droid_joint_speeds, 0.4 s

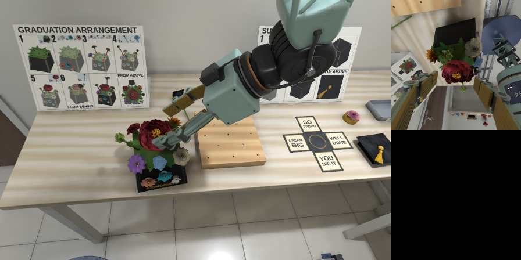R joints 17 46 113 30 61 -161, 583 -13 225, -38 57 -73, -85 -52 4, 98. Torso joints 244. Base. Camera 340 -270 671, 50 35 -80, 63 -77 6

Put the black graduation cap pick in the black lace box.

[-0.25, -0.22, -0.02, -0.22, -0.27, 0.86, 0.53, 0.000, 0.000, 0.000, 0.000]
